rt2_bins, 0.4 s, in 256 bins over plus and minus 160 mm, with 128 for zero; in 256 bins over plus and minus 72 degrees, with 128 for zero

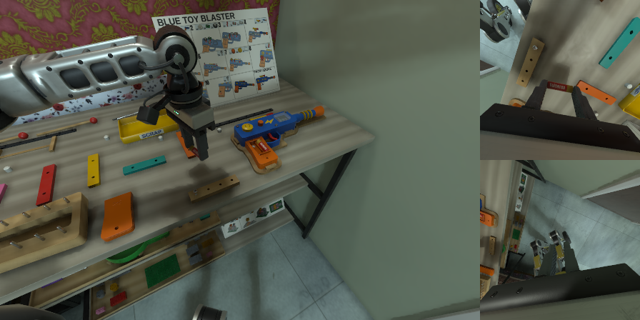R 322 -269 287, 0 0 -100, -26 -97 0, 15. L 434 190 74, 0 0 -100, 57 82 0, 48. Base. Head 12 45. Camera 119 17 380, 69 15 -71, 21 -98 0

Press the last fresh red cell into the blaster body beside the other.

0 128 128 128 128 128 128 219 156 78 130 129 128 112 152 128 128 128 128 128
